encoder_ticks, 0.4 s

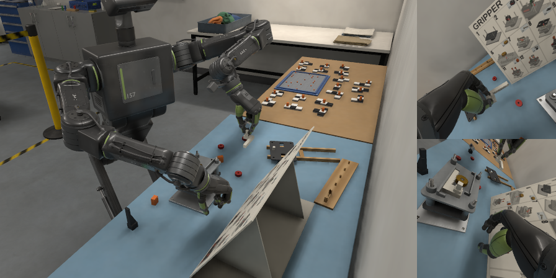R joints 84 18 -95 51 125 -66 -73, 576 -49 58, 0 0 -100, -10 99 0, 31, tips 15 24 125, 24 70 125, 6 69 125, -10 40 66, -21 39 59. L joints 116 48 -113 127 65 -85 104, 450 203 169, 0 1 -100, -91 -41 -1, 0, tips 15 -37 124, 16 -56 125, 7 -45 63, -10 -43 56, -22 -42 51. Torso joints 376. Base. Camera 1116 -468 673, -69 52 -50, 61 79 -2
3003,2250,970,2629,3473,1293,1221,31,15,24,125,24,70,125,6,69,125,-10,40,66,-21,39,59,3363,2594,764,3490,2782,1081,3229,0,15,-37,124,16,-56,125,7,-45,63,-10,-43,56,-22,-42,51,376,0,0,2048

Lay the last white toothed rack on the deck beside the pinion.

3003,2251,970,2631,3473,1294,1222,31,15,24,125,24,70,125,6,69,125,-10,40,66,-21,39,59,3340,2385,820,3452,2848,1018,3379,0,17,-50,120,18,-43,120,7,-45,62,-10,-43,56,-21,-42,51,375,0,0,2048
